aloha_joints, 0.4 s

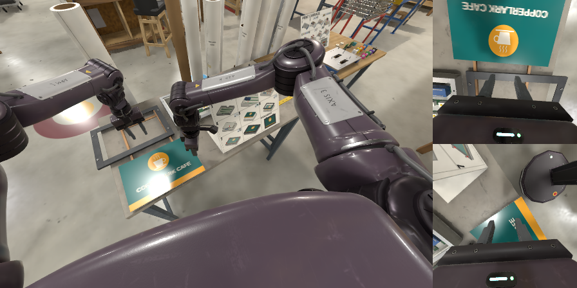R joints 95 14 -111 90 -70 4 92, 469 -28 1012, 0 0 -100, -96 27 0, 45. L joints 96 18 -120 52 -75 26 139, 605 201 1036, -10 -3 -99, -25 97 0, 42. Torso joints 873. Base. Head -17 57. Camera 125 -19 1570, 51 -16 -84, -30 -96 0
[1.680, 0.309, -2.089, 0.914, -1.307, 0.452, 2.433, 0.39, 1.656, 0.251, -1.934, 1.577, -1.226, 0.073, 1.597, 0.41, 0.873, 0.000, 0.000, 0.000, -0.300, 0.999]

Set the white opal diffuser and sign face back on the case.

[1.649, 0.294, -2.097, 0.885, -1.282, 0.449, 2.431, 0.39, 1.652, 0.192, -1.966, 1.587, -1.198, 0.056, 1.435, 0.41, 0.882, 0.000, 0.000, 0.000, -0.299, 0.998]
